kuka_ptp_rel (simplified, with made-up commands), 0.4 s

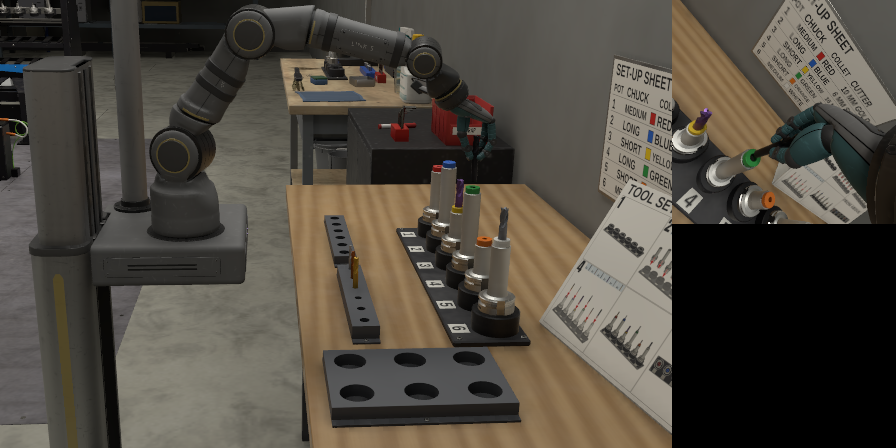R joints 15 24 9 80 9 38 -20, 614 -45 278, 5 1 -100, 99 10 5, 4, tips 13 30 104, 20 46 105, 6 46 106. Torso joints 573. Base. Camera 211 -1543 616, 9 95 -30, 100 -9 2

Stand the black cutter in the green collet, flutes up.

PTP_REL {A1 0.36, A2 0.30, A3 0.16, A4 0.83, A5 0.34, A6 -1.05, A7 -0.62}
GRIP(0.0)
